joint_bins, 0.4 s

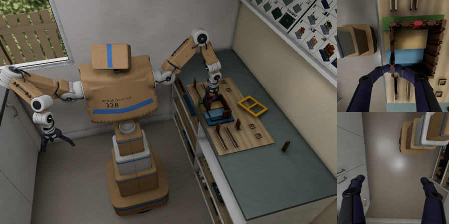R joints -8 133 17 136 -60 31 65, 255 -381 268, 0 0 -100, 0 100 0, 126, tips 0 -74 146, 0 74 147. L joints 12 139 -83 124 -18 17 0, 43 587 159, -1 -1 -100, 1 100 -1, 5, tips 0 10 145, 0 -12 146. Torso joints 584. Base. Camera 1192 -22 1390, -67 18 -72, 27 96 -1

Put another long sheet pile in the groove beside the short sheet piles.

128 128 128 128 128 128 128 255 128 128 128 128 128 128 128 121 126 126 129 123 128 0 128 128 128 128 128 128 128 128 128 128
